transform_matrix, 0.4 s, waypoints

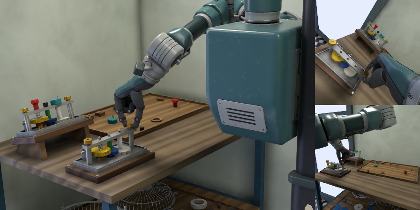R 445 -14 96, 0 0 -100, 98 19 0, 7, tips 14 30 124, 16 61 125, 7 44 72, -10 41 64, -22 40 58. Camera -471 956 518, 62 -74 -27, -77 -64 -3
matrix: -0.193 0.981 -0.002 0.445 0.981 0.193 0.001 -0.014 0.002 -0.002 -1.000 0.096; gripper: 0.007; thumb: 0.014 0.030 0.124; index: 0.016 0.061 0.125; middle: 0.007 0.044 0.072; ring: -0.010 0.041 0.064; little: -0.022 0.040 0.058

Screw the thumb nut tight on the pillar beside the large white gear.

matrix: -0.192 0.981 -0.002 0.445 0.981 0.192 0.001 -0.014 0.001 -0.002 -1.000 0.096; gripper: 0.014; thumb: 0.012 0.026 0.124; index: 0.018 0.066 0.125; middle: 0.007 0.044 0.071
